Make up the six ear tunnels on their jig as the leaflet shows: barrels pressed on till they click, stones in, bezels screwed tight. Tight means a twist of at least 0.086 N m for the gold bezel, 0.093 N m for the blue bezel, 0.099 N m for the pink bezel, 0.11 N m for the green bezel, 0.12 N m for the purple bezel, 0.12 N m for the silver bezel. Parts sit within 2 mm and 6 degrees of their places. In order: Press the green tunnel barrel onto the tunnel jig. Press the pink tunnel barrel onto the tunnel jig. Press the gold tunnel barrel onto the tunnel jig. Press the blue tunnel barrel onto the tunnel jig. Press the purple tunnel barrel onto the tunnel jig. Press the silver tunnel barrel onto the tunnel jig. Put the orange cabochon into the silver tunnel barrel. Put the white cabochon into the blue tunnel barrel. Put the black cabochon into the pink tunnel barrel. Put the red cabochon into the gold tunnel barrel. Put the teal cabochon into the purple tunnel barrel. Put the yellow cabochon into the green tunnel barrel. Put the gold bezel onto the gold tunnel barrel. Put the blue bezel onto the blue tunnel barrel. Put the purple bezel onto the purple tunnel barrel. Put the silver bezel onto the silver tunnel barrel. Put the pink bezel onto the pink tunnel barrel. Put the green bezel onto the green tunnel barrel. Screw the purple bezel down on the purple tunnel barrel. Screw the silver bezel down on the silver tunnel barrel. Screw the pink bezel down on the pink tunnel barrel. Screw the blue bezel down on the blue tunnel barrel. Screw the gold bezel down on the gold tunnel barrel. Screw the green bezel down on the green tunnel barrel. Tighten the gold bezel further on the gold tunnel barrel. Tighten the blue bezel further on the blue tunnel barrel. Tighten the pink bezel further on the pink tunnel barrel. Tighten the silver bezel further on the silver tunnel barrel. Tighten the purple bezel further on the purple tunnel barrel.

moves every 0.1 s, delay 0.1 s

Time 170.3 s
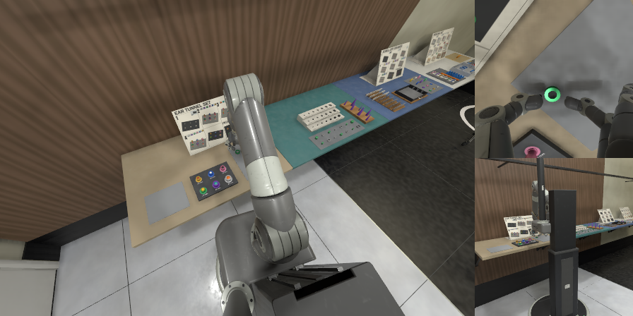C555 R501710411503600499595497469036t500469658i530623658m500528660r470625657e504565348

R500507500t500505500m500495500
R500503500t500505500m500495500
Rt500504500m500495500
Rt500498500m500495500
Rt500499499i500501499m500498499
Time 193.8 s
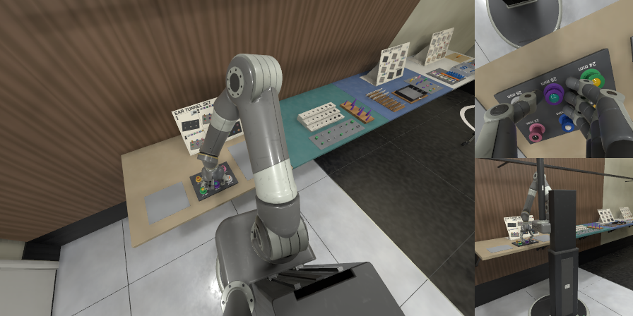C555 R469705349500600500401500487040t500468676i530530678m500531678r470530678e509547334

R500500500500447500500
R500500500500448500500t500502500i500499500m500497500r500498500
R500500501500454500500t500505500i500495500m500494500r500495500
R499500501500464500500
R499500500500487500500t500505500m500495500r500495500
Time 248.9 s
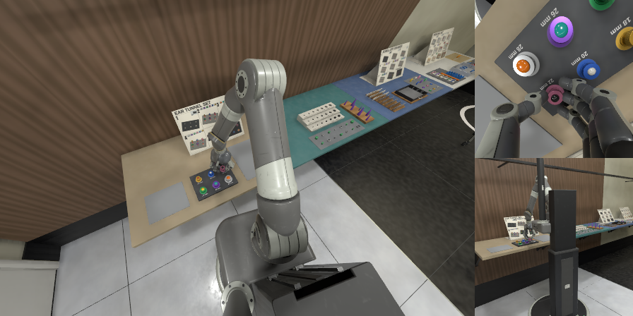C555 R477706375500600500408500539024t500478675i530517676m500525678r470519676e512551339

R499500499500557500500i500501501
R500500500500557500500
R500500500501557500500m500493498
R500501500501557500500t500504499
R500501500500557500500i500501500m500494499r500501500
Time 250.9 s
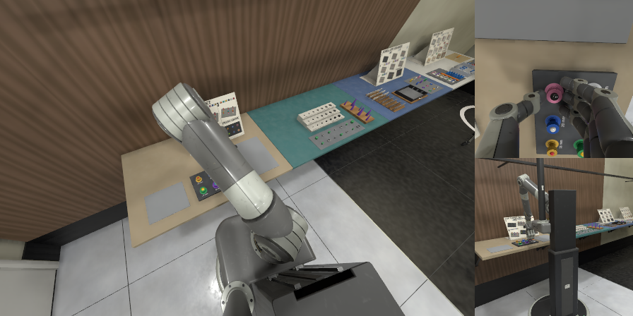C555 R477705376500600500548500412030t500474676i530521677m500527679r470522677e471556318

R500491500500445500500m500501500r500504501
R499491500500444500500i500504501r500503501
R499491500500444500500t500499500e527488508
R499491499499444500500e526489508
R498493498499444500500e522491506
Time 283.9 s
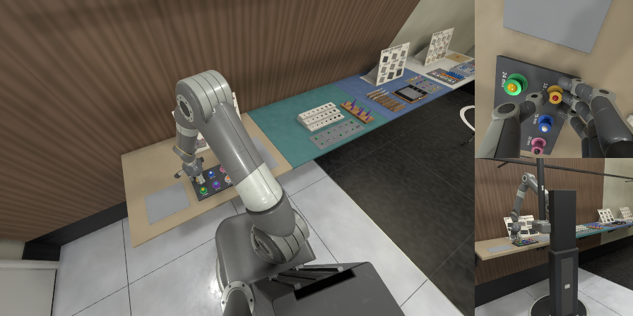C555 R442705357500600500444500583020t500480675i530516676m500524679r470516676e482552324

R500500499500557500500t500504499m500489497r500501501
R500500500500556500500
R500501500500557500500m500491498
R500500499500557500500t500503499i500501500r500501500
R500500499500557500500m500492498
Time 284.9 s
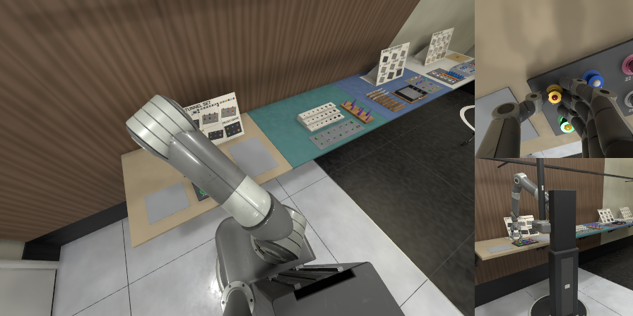C555 R441705357500600500600500494021t500478676i530519677m500522679r470518677e463555305

R500500499500550500500t500502499m500496499
R500500500501539500500t500500499m500501500
R500500500500524500500t500498500i500502500m500502500r500502500
R500500500500509500500t500497500i500503500m500503500r500503500
Rt500496500i500505500m500504500r500505500
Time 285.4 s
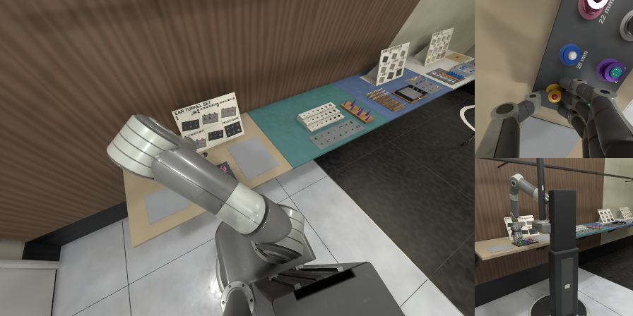C555 R441705358500600500570500428024t500477676i530519677m500524679r470519677e455559297

Rt500495500i500505500m500504499r500505500
Ri500504501m500502499r500505501
R501500500500493500500i500503501
R501500500500480500500m500499500
R501499500500465500500m500499500
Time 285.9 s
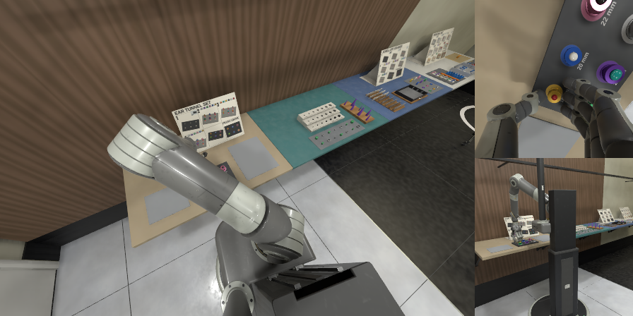C555 R442705358500600500576500435032t500472676i530525678m500527678r470525678e456559297

R500499499500452499500i500501500r500501500
R500500499500445499500
R500500500499443500500
R501499500499443500500
R501499500500443500500
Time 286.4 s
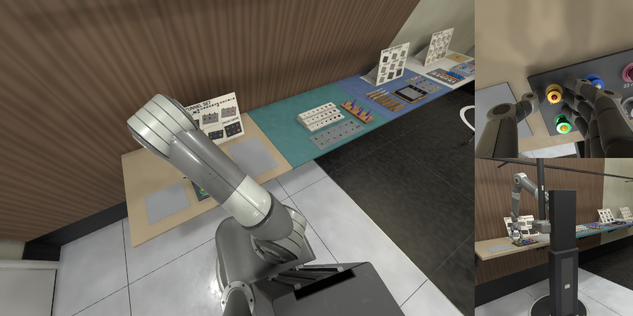C555 R442705357501600500596499527032t500472676i530526678m500527678r470526678e463555306

R500500499500443500500
R500500499499443500500
R500500500499443500500
R501499501499444500500
R501500500499444500500
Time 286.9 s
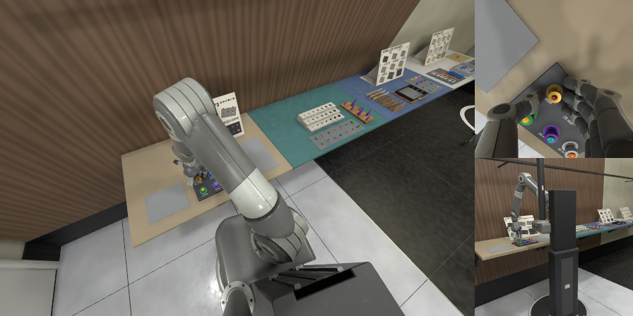C555 R442705357501600501518499598032t500471676i530526678m500527678r470527678e473552315

R501500500499443500500
R501500500500443500500
R501500500500444500500
R500500500499443500500
R500500501499443500500
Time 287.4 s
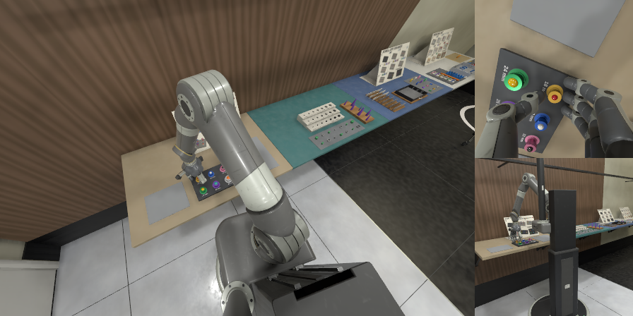C555 R442705357500600501420500560032t500471676i530526678m500527678r470527678e482552325

R501500501500444500500
R500500500500443500500
R500500500500443500500
R500500501500443500500
R500500500499444499500
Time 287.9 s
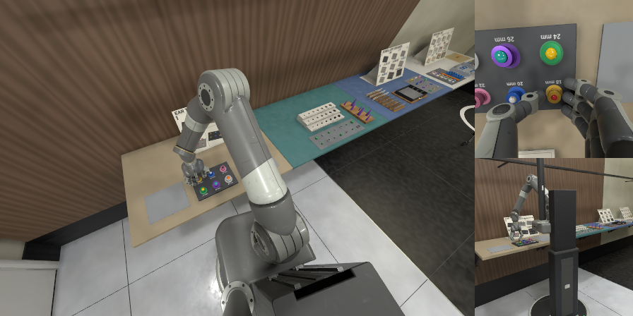C555 R442705357500600501411500454032t500471676i530526678m500527678r470527678e491554333

R500500500500445499500
R500500500500450500500t500504500i500495500m500494500r500495500
R500500500499460500500
R500500501500479500500t500504500i500495500m500494500r500495500
R500501501500507500500t500504500i500496500m500499499r500496500
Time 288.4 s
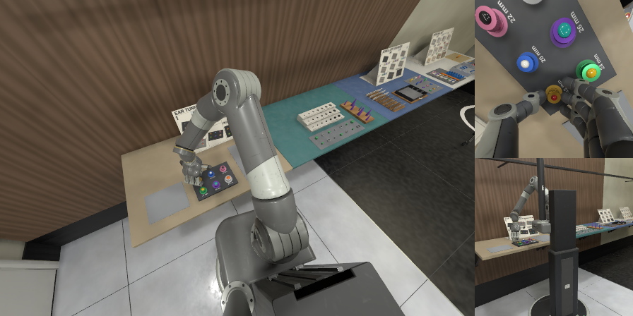C555 R442705358501600500481500402025t500474676i530522678m500523679r470523678e499557340

R500500500500531500500t500501500i500499500m500498499r500499500
R501500500500545500500t500505498i500498499m500495498r500498499
R501500500500552500500t500510496i500496498m500491498r500496498
R501500500501555500500t500513495i500494498m500490497r500494498
R500500499501555500500t500512495i500494498m500489497r500494498
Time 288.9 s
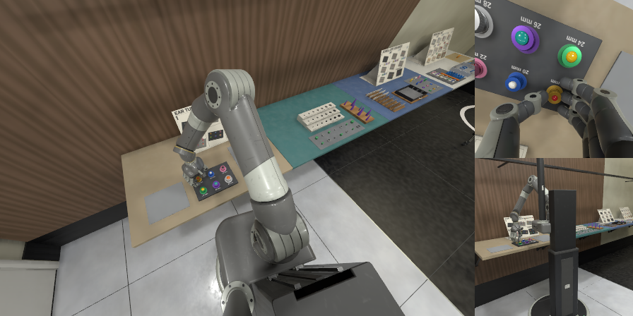C555 R442705358501600500421500439021t500479674i530518677m500523678r470518677e495555337

R500500499500556500500t500511496m500488496
R500500499500557500500t500510497
R500500499500557500500t500509497i500499500r500499500
R500500499501557500500t500508498
R500500500501556500500t500507498i500500501m500487497r500500501
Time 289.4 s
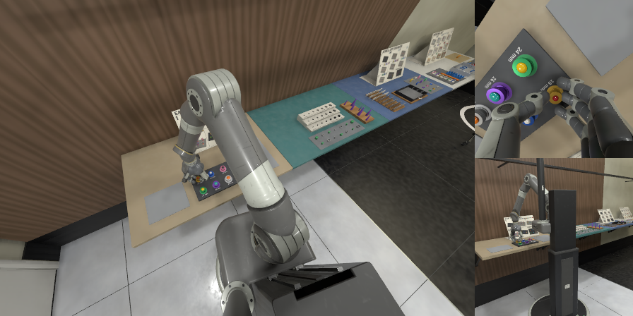C555 R442705357500600500410500543020t500481674i530513675m500524679r470514675e486553329

R500500500500557500500i500501501r500501501
R500500500500557500500t500505499m500489498
R500500500500557500500t500504499i500501500m500490497r500501500
R500501499500557500500t500503499i500502500m500491497r500502500
R500501499500557500500t500502499i500502501r500503501
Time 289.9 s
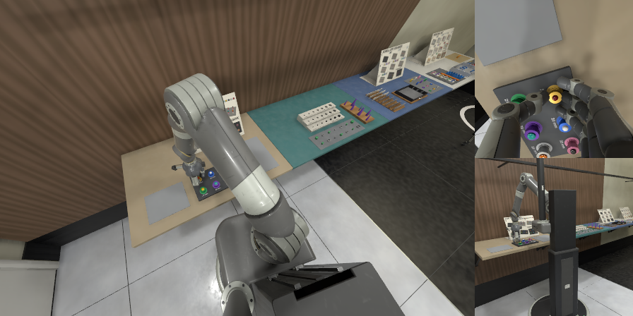C555 R442705357500600500499500600020t500479675i530514676m500523679r470515676e477552320

R500500499500557500500i500502501m500492498
R500501499500557499500m500491498
R500501499500557499500e484505484
R499500499500556500500t500504499r500499500
R500500499500556500500
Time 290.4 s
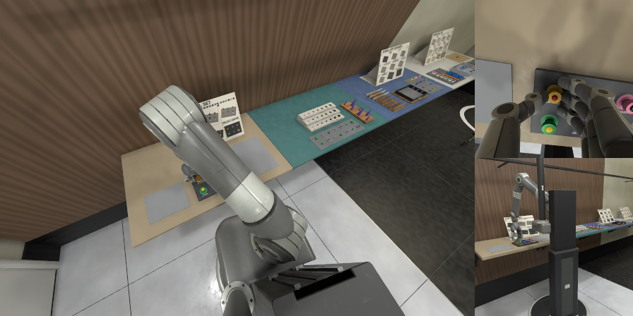C555 R441705357500600500589500545021t500478675i530516677m500523679r470517677e468553310

R500501499500557500500
R500501499500557500500
R500501500500553499500t500503499m500495498
R500501500500543499500t500501500m500499500
R500500499501527500500t500499500i500501500m500501500r500501500
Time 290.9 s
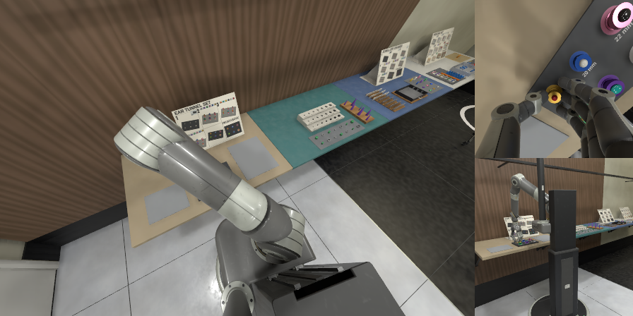C555 R441705358500600499583499444021t500478675i530516677m500522679r470516677e458558300

R500500499501499500500t500497500i500503500m500502500r500503500
R501500499500473500500t500496500i500504500m500503500r500505500
R501500500499456500500t500495499i500507500m500505499r500508500
R501499500500446500500t500495500i500507500m500503499
R501499500500443500500t500497500i500506501r500505501
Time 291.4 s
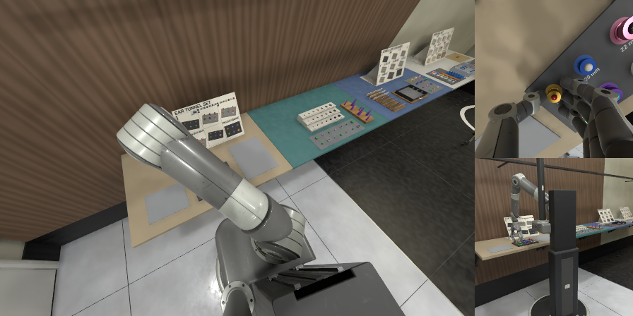C555 R442705357500600500597499475030t500474675i530521677m500527679r470522677e459557301

R500499500500443500500r500503501
R500500500500443500500
R500500500499443500500
R501500499499444500500i500501500m500499500r500501500
R501500500500444500500
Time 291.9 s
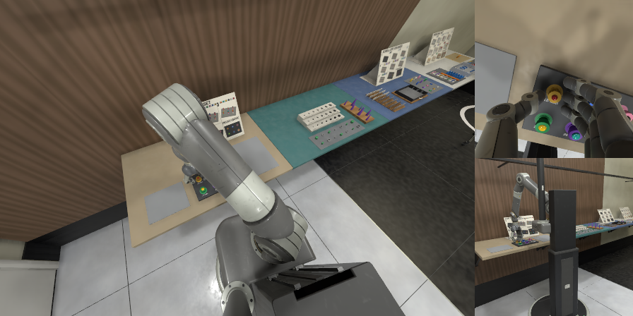C555 R442705357501600500565499576032t500472675i530526678m500527678r470526678e469553312

R501500500500444500500
R500499500499444500500
R500500500499444500500
R501500500499443500500
R501500500500443500500
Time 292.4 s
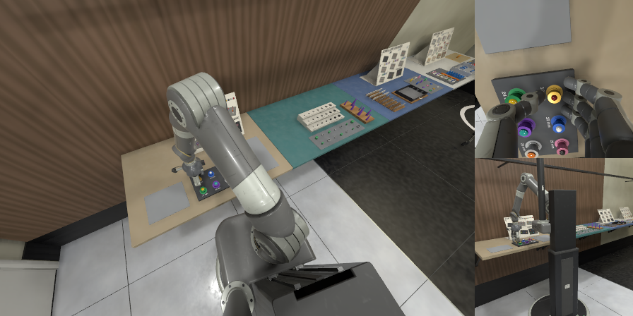C555 R442705357500600500461500592032t500472675i530527678m500526678r470526678e478552321

R501500500500443500500
R501500500499444500500
R500500501499444500500
R500500501500444500500
R500500500500444500500
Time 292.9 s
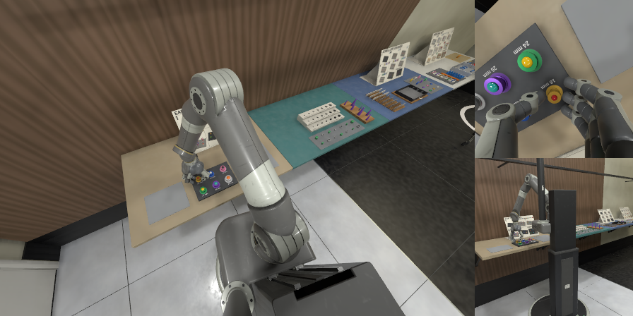C555 R442705357500600500400500505032t500472675i530527678m500526678r470526678e487553330

R500500500500444500500
R500500501500444500500
R500500500500445499500
R500500500500446500500
R500500500499447500500
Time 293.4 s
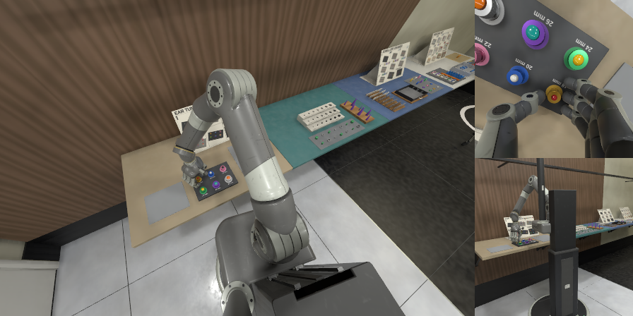C555 R442705357500600501449501414032t500472675i530527678m500526678r470526678e496556337

R500500500500449500500e517511516
R500500500500457500500
R500500500500466500500
R499500500500480500500
hold
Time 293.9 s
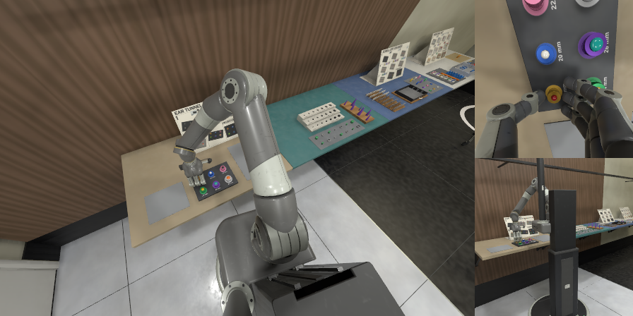C555 R442705357500600500528500404032t500472675i530527678m500526678r470526678e504560344

hold
hold
R500500500500501500500t500504501i500495500m500495500r500495500
R500500500500502500500
R500500500500504500500i500495500m500494500
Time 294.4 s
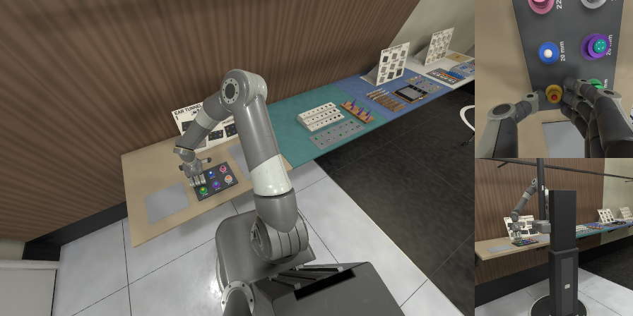C555 R442705358500600500529500404028t500473676i530525678m500524678r470524678e504560344

R500500500500506500500t500505500i500495500m500496500r500496500
R500500500500516500500t500504498i500499499m500497499r500499499
R500500501500528500500t500509496i500497498m500495497r500496498
R501500500500540500500t500512495i500496498m500492497r500495498e484491487
R501500500500548500500
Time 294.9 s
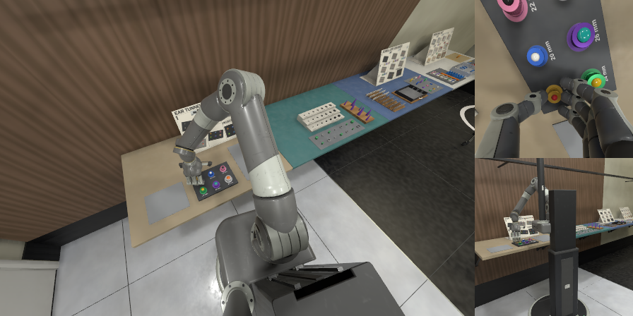C555 R442705358500600500495500400022t500478675i530519677m500523678r470519677e502559343

R500500499500553500500t500512495i500496499m500490497r500496499
R501500499500555500500t500511496
R501500499501555500500t500511496i500497499m500488496r500497499
R500500498500556500500t500510497i500498500
R500500498500557500500r500499500
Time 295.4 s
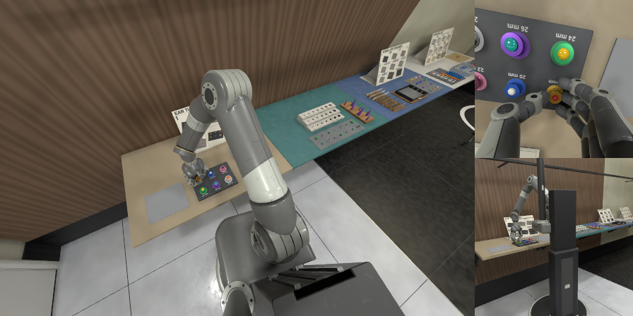C555 R442706358500600500411500454020t500480674i530515675m500523678r470514675e493555335

R500500498500557500500t500509497
R499500498500557500500m500488497
R499500498500558500500t500508498i500501501r500501501
R499500499500557500500t500507498
R499500499500557500500m500489497
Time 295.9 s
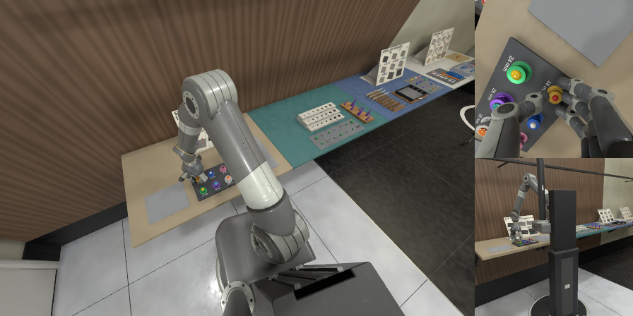C555 R442706357500600500420500560020t500480675i530514676m500523678r470514676e484552327

R500500499500557500500t500506498m500490497
R500500500500557499500t500505499i500501500m500491498r500501500
R500500500500557499500t500504499
R500500499501557500500t500503499i500502500m500492498r500502501
R500501499501557500500
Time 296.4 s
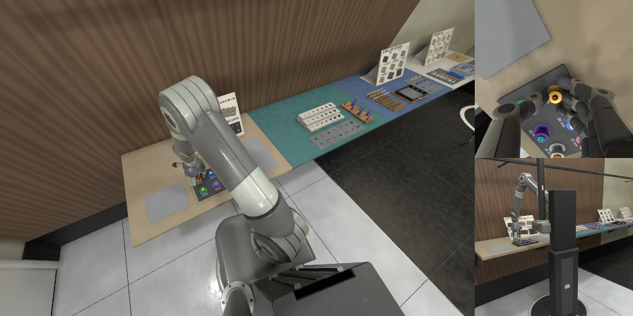C555 R442706357500600500519500598021t500479675i530516677m500523679r470515676e475552318

R500501500500557500500
R499500500500557500500t500503499m500491497
R499500500500557500500
R500501500500557500500
R500501501501557500500
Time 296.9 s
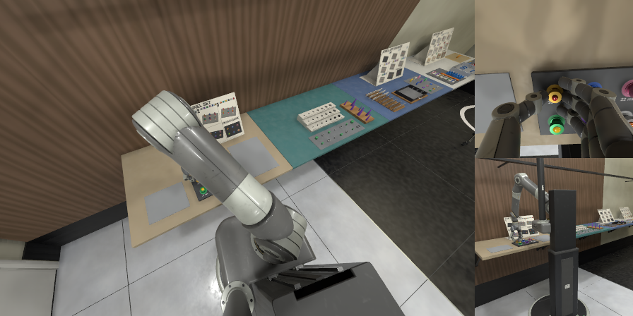C555 R441706357500600500597500525022t500478675i530517677m500523679r470517677e465554308

R500500501501557500500
R500500500500557500500t500504499m500492498
R500500501500549500500t500502499m500497499
R500500501500537500500t500499500m500501500
R501498500500516500500t500498500i500502500m500502500r500502500
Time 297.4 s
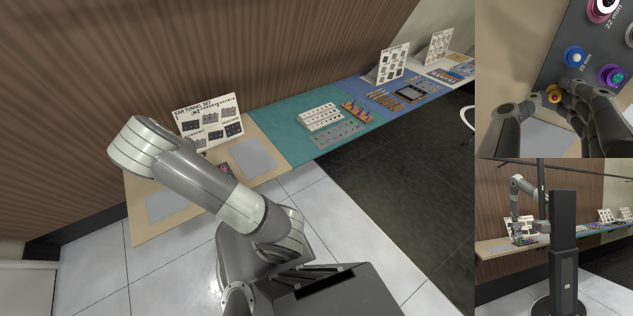C555 R441706358500600500572500430022t500478676i530517677m500523678r470517677e455560297

R501496499501492500500t500497500i500504500m500503500r500504500
R501494500500470500500t500496500i500505500m500504500r500505500
R501493500500454499500t500495500i500506501r500507501
R500492500500446500500i500505501m500501500r500506501
R500491499500444500500i500504501
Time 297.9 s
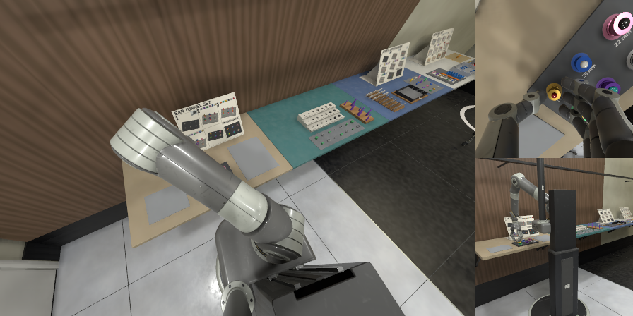C555 R441703357500600500595500468031t500473676i530522677m500527679r470523678e458557298

R501491499500445500500i500503501r500503500
R501491499499446500500
R501492497499445500500
R503494495500445500500t500498500i500502500m500501500r500502500
R505496492500445500500t500497500i500504500m500502500r500503500
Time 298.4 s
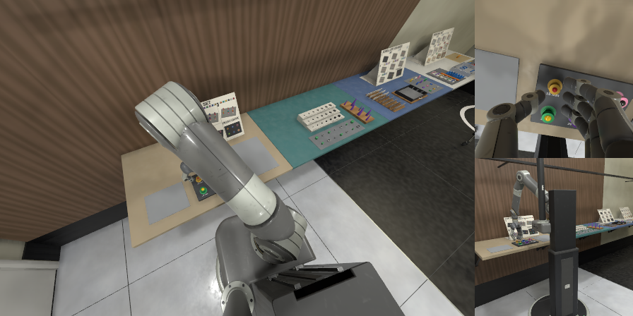C555 R442698356500600500573500568033t500471676i530526678m500527678r470526678e469549306

R506499489499446499500
R507500488499446500500
R508500486499445500500
R508499485500445500500
R508500484500446500500
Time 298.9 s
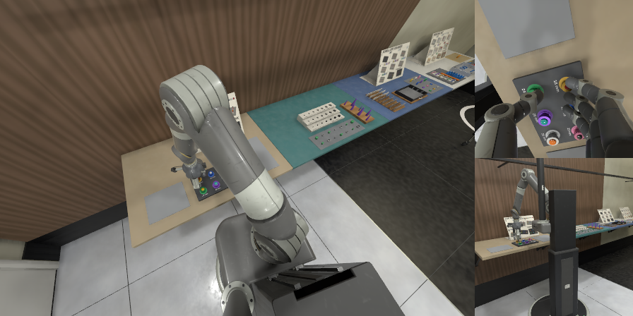C555 R445698349500600500474500597037t500469676i530530678m500529679r470529678e480544312

R508500486499446500500
R508500487499445499500
R507500488500446500500
R506501488499446500500
R505503491499445500500
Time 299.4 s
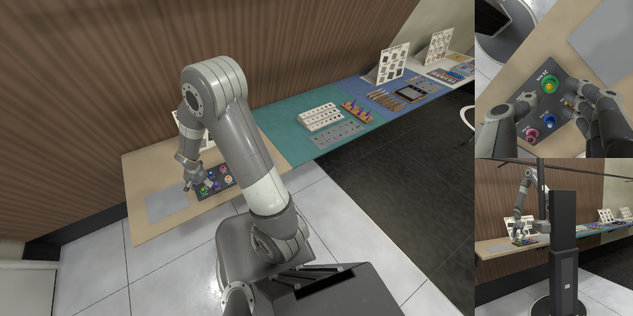C555 R450698342500600501403500524037t500468676i530530678m500529679r470529678e489542317

R504506495500446500500
R502508497500446500500
R501509498500445499500
R500510500500445500500
R500510501499446500500
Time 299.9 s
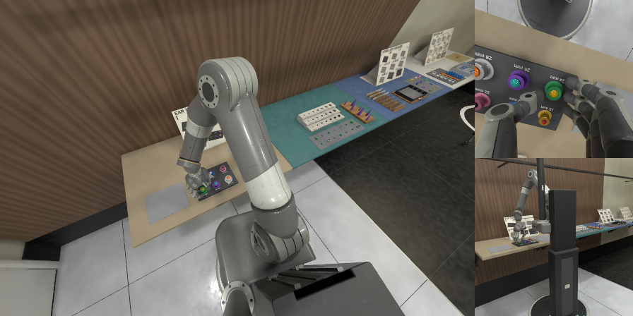C555 R451702340500600501433501426037t500468676i530530678m500529679r470529678e494545325

R500507501500454500500
R500505500500466500500
R500503499500480500500
hold
hold
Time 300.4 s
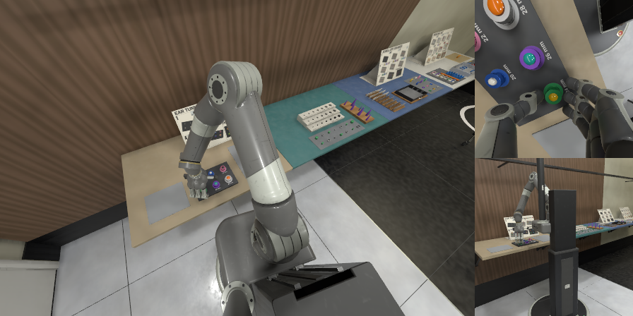C555 R451705339500600500493500400037t500468676i530530678m500529679r470529678e498549332

R500499501500503500500t500502500i500498500m500497500r500499500
R500499501500506500500t500505500i500495500m500494500r500495500
R501500501500516500500i500495500
R501500501500528500500t500505500i500495500m500495500r500495500
R501500500500542500500t500501500i500499500m500497499r500499500
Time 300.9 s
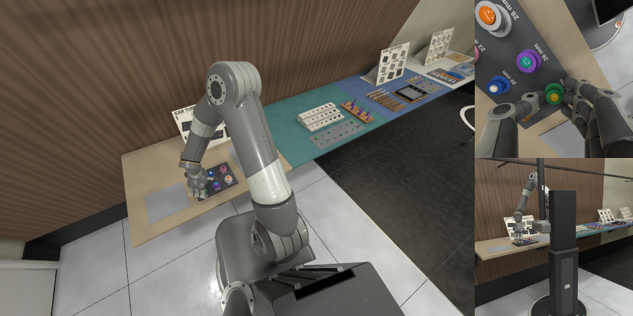C555 R451705340500600500474500403030t500472676i530526678m500526679r470525678e497549331

R501500500500552500500t500506498i500497499m500494498r500498499
R500500500500556500500t500511496i500495498m500492497r500496498
R500500500500557500500t500512496m500491497r500495498
R500500499500557500500t500511496i500495498m500490497r500495499
R500500499500556500500t500510497m500489497
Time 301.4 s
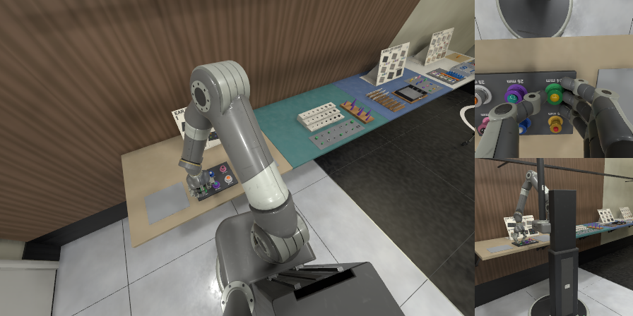C555 R451705340500600500404500472026t500476675i530520676m500526679r470521676e490547325

R500500499500556500500t500509497i500498500
R500500499500557500500
R500500499500557499500t500508498
R499500499500556499500t500507498m500489497r500501500
R499500500500556500500t500506499i500501501m500490498r500501501
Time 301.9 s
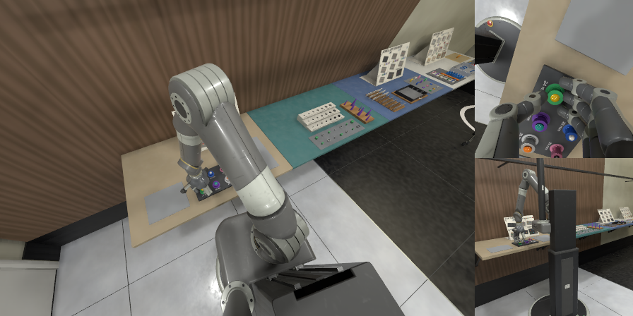C555 R451705339500600500432500574026t500477675i530518676m500526679r470518676e483545316

R500500500500556500500t500505499m500491498r500502501
R500500500500556500500t500505499i500502501
R500500500500557500500t500504499m500492498
R500500500500557499500t500503499i500502500r500502500
R500500500500556499500t500502499m500493498
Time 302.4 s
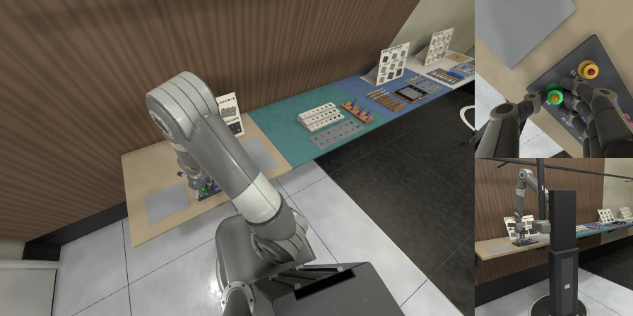C555 R451705339500600500536500593027t500476676i530520677m500526679r470520677e475545308

R500500500500556500500t500501499i500502500
R500500499500556500500t500502499m500492498
R500501499500556500500t500504499i500499500
R500501499500557500500t500506498m500491498r500499500
R499500499500556499500t500507498r500498500
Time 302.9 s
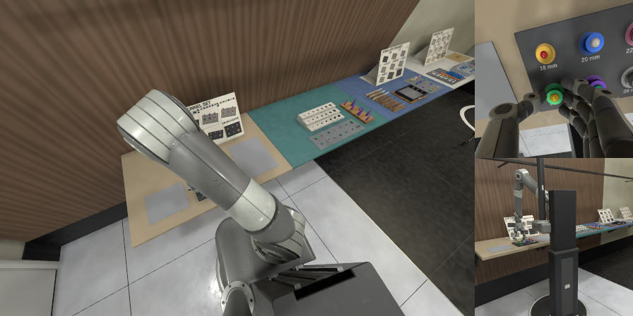C555 R450705340500600500599500510027t500475675i530521677m500525679r470521677e466548298

R499500499500554499500t500505499m500493498r500499500
R500500500501545500500t500501500m500498499
R500500500501531500500t500498500i500502500m500501500r500502500
R500500499500504500500t500497500i500503500m500502500r500504500
R501500499500478500500t500496500i500505500m500503500r500505500
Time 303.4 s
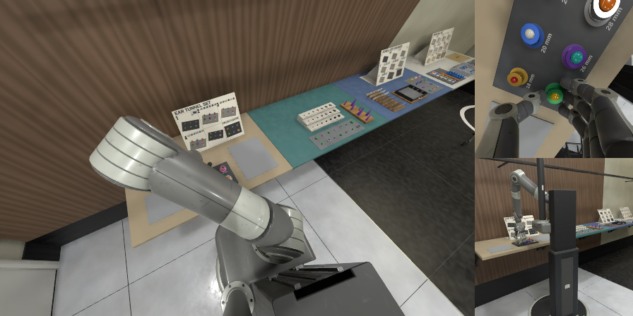C555 R450705340500600500576500435029t500474676i530521677m500527679r470521677e458552288

R501500499500458500500t500495500i500505500m500504500r500506500
R501499500500447500500i500505500r500504500
R501499500500443500500i500504500m500501499r500503500
R500500500500443500500i500503501r500502501
R500500500500443500500t500499500i500502501r500502501
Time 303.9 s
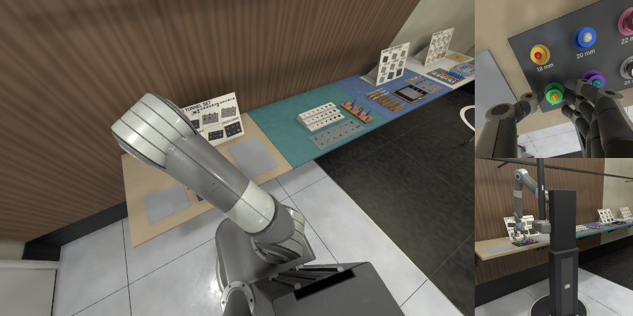C555 R451705339500600500598500520038t500469676i530527677m500530679r470527677e465548296

R500499500499443500500
R501500499499443500500i500501500
R501500500500444500500
R500499500500444500500
R500499500500443500500
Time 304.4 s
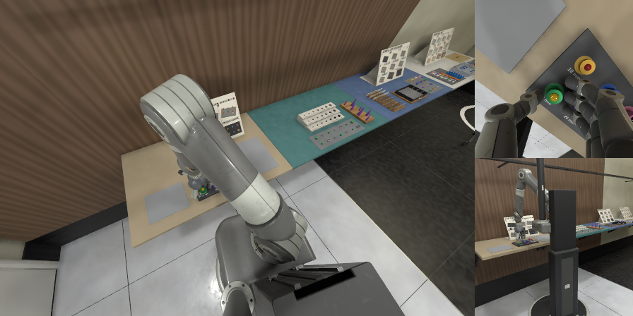C555 R451705339500600500525500597038t500469676i530529678m500530678r470529678e473546306

R501500500500443500500
R501501500499444500500
R501500500499444500500
R501500500500443500500
R500500500500444500500
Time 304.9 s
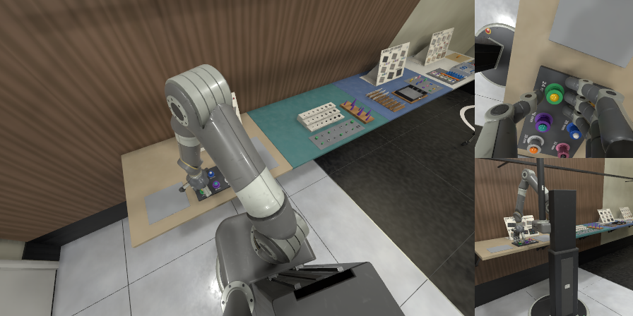C555 R451705339500600500424500565038t500469676i530529678m500530678r470529678e481545315

R500500500500443500500
R500500501500443500500
R501500501499444500500
R500500501499444500500
R500500501500444500500
